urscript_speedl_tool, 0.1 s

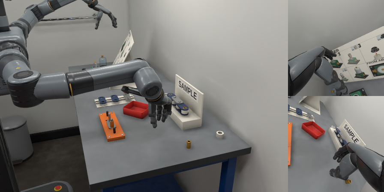R 42 474 849, -1 100 3, 49 -2 87, 33, tips 17 22 123, 26 72 125, 6 72 124, -13 40 67. L -236 238 1609, 1 100 0, -91 1 -41, 96, tips 17 13 122, 29 -106 123, 6 -107 125, -18 -107 121. Base. Camera 560, -1 40 92, 100 2 0

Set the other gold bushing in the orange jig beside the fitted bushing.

speedl(in_tool([-0.162, 0.031, -0.002, 0.03, -0.01, 0.66]), a=5) # right
rq_move(167) # right
set_thumb([0.000, 0.000, 0.000]) # right
set_index([0.000, 0.000, 0.000]) # right
set_middle([0.000, 0.000, 0.000]) # right
set_ring([0.000, 0.000, 0.000]) # right
speedl(in_tool([0.000, 0.000, 0.000, 0.00, 0.00, 0.00]), a=5) # left
rq_move(0) # left
set_thumb([0.000, 0.000, 0.000]) # left
set_index([0.000, 0.000, 0.000]) # left
set_middle([0.000, 0.000, 0.000]) # left
set_ring([0.000, 0.000, 0.000]) # left
set_base([0.000, 0.000, 0.00])
